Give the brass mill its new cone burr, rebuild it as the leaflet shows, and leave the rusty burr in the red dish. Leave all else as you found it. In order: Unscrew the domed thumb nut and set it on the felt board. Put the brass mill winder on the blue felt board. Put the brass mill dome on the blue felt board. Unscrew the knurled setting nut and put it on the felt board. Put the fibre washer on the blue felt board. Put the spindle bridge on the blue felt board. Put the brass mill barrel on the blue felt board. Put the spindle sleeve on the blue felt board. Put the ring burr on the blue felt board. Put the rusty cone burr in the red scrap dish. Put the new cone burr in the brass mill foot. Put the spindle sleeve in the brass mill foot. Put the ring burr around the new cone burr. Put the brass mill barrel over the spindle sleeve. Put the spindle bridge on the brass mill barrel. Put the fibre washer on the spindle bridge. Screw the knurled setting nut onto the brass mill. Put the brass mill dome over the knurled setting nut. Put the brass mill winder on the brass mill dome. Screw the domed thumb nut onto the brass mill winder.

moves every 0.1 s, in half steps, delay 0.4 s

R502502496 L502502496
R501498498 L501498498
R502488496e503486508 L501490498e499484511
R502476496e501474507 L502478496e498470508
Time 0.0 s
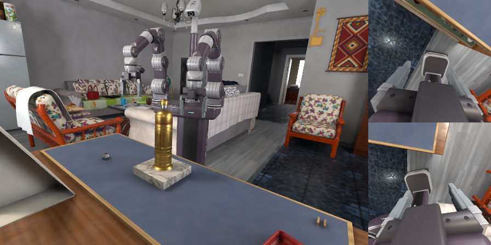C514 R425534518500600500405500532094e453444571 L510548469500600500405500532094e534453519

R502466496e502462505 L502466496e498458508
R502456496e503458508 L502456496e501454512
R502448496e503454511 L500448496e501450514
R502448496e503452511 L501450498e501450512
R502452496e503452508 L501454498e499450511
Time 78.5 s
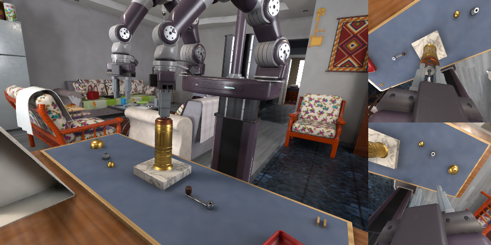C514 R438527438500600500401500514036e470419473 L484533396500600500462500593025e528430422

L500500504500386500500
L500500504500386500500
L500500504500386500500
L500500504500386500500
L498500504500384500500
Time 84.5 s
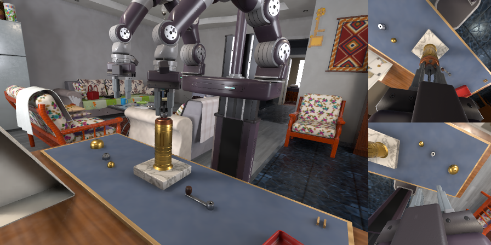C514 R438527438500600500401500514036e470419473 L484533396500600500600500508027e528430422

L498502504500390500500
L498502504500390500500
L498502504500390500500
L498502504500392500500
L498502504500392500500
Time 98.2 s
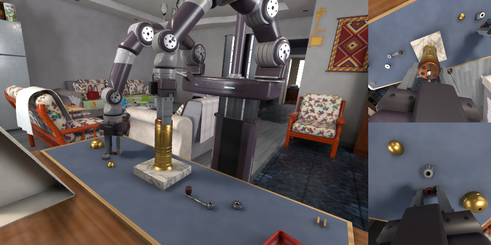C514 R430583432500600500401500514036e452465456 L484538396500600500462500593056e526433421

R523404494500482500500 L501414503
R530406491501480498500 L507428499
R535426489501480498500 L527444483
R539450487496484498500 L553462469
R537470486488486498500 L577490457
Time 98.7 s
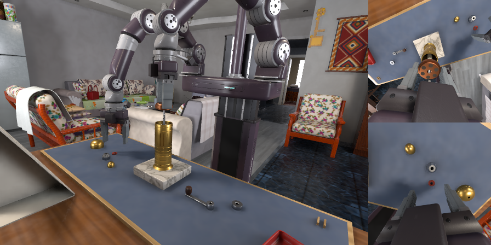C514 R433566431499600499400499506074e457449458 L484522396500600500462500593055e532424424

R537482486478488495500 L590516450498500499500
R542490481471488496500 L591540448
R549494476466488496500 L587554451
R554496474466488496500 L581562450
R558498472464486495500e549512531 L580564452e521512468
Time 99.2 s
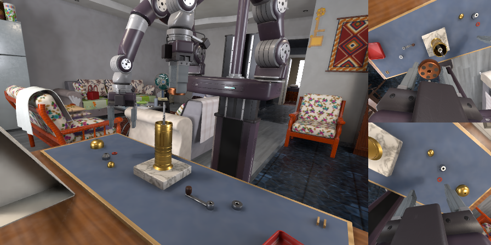C514 R442553427500600494400499493074e464438460 L497514388499600501463499593055e540418423

R561500471463486492500e531508514 L578568451e529532445
R562500472463486492500 L578572451
R560498473463486492500 L578572451
R563496475464486490500 L583572453
R567496476465486489500 L585572454
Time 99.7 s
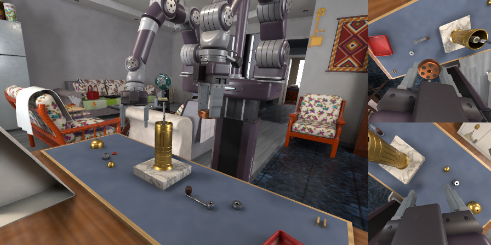C514 R458551419507593463402500481074e472438468 L520530373499600500463499593055e548422411

R564496477467486489500 L583574453
R550498481473488490500 L580574456
R534498486480492492500 L575572456
R516498495 L574574458
L567576463
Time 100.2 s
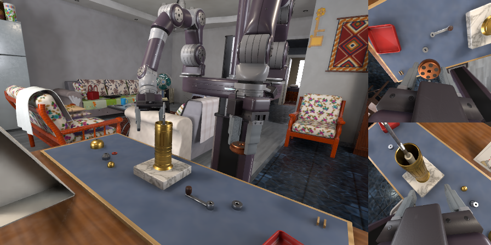C514 R473550412518579441405500470074e479443473 L539547362499600501463499593055e554430400

R499500502 L546568477
L523554490
L507532499
hold
R498502504
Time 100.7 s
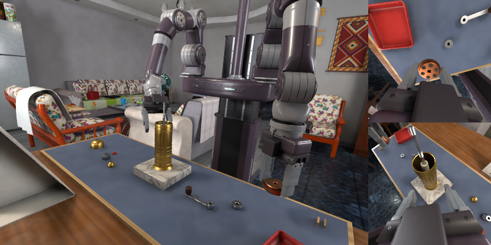C514 R479549410524571434406500466074e481448475 L558566350499600501463499593055e563446386

hold
R500502500 L499504502
R506508485 L499520502
R512514468e513508466 L499538502
R517524450e516520452 L499546502e513532484
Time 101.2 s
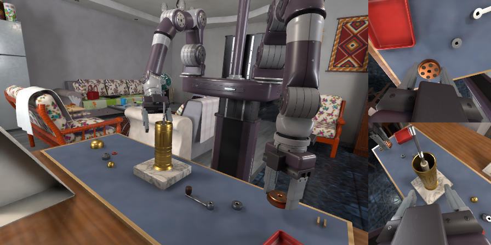C514 R479549410524571434406500466074e481448475 L559571349500600500463500593055e565452383

R522530441 L499542502
R518524453 L498530504
R510512472497500501500 L498518504
R504504488 L499508506
hold
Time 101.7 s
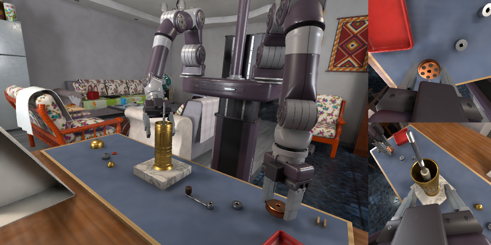C514 R482553402525571434406501466074e481450470 L559579349500600500463500593055e564457381

hold
R496502503500500500476 L500504504500500500517
hold
hold
hold
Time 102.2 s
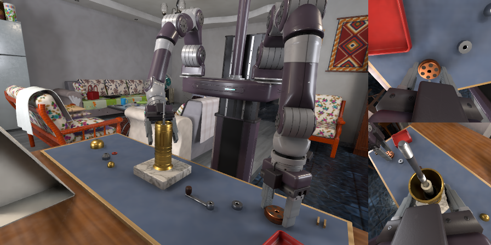C514 R485555396524571433406500466074e483454465 L559582349500600499463500593055e564461380

R499498502500500500493 L498496504
R499484502 L498482504
R499462502 L498460504501502498464
R499432502 L490432511501504498500
R499406502 L482410518500508500500
R498392504e522412518 L468402526500512500500e509460514
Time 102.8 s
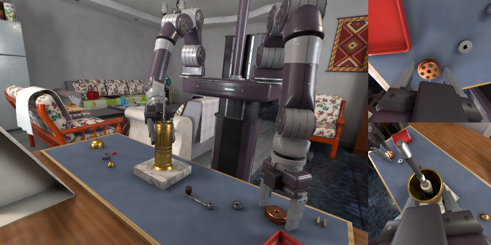C514 R484555396524571434406500466055e483454465 L559582349499600500463500593072e564461380

R496392503 L458408532500516500500
R496394500 L453424538500516500500
R497400501 L453448543501512503500
R496410503 L454468539500512513500
R492424507 L454480537497512523500
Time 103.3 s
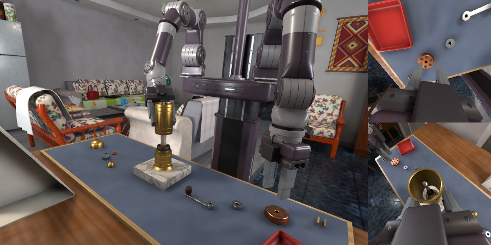C514 R484534396524571433406500466055e486435472 L555562353500600500469500595036e562442389

R474442523 L442488542496514529500
R453458541 L427490552494516533500
R431472558e485472519 L416490557495516536500
R421490569e475478514 L412490560495516536500
R427524566 L412490560497516537500
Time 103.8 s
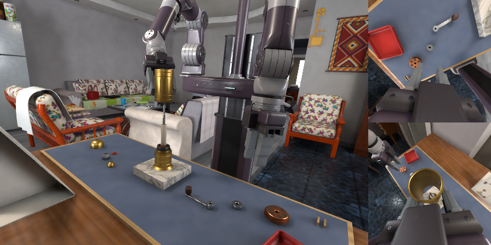C514 R483513396524571434406500466055e489422478 L544552361491600498479500598036e559434397

R442560553 L416492560499516536500
R456586540500498500500 L417490558501516537500
R467602532 L417490558500516538500
R474610527e480534483 L419490559500516538500e503530515
R480614526501500503500 L424488559502514535500
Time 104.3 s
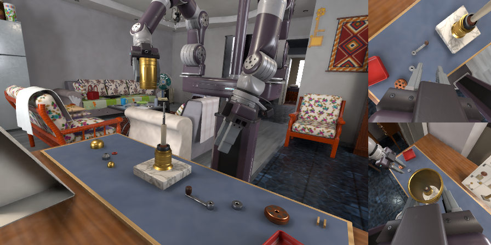C514 R468508410525570433406500465055e483417484 L524549375463593497493501600036e559436410

R482618522499498502504 L439492547503512529500
R483622520 L455494535502508522500e490512485
R482620518 L476498519501504512500
R485614515
R490592511
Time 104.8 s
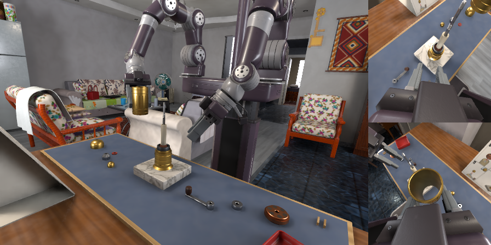C514 R460533417526571434407500464055e470433479 L504547390437577504507500600036e559442418

R494566508
R497536505 L500502504
hold
R497502501500500500500
hold
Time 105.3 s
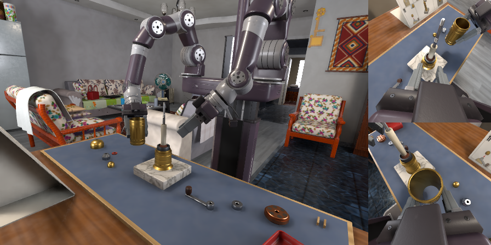C514 R457561421526570434407500463055e459457475 L498546394430571507510500599036e556444418

hold
hold
hold
hold
hold
